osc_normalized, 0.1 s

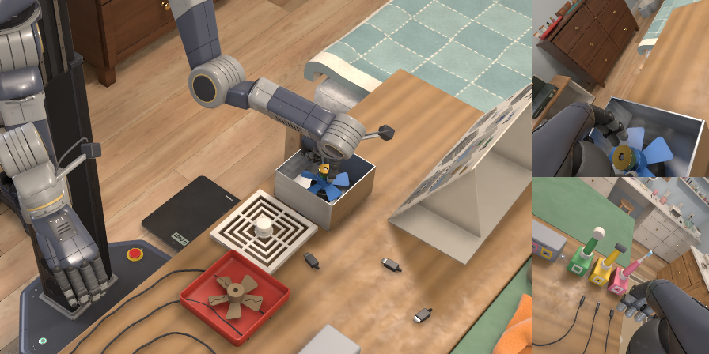R 386 -356 303, 0 0 -100, 96 -29 0, 62, tips 14 8 125, 21 85 125, 4 86 125, -12 86 122, -28 88 109. L 469 267 85, 0 0 -100, 76 -65 0, 39, tips 15 -20 125, 23 -73 126, 6 -74 126, -10 -40 66, -21 -39 59. Base. Camera 1098 -906 1465, -38 57 -73, 82 58 2

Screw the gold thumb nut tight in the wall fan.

[0.000, 0.000, 0.000, 0.000, 0.000, 0.000, -0.30, 0.000, 0.000, 0.000, 0.000, 0.000, 0.000, 0.000, 0.000, 0.000, 0.000, 0.000, 0.000, 0.000, 0.000, 0.000, -0.006, 0.003, -0.001, -0.002, 0.001, 0.292, 0.19, 0.000, 0.000, 0.000, 0.000, 0.000, 0.000, 0.000, 0.000, 0.000, 0.000, 0.000, 0.000, 0.000, 0.000, 0.000, 0.000, 0.000, 0.000]
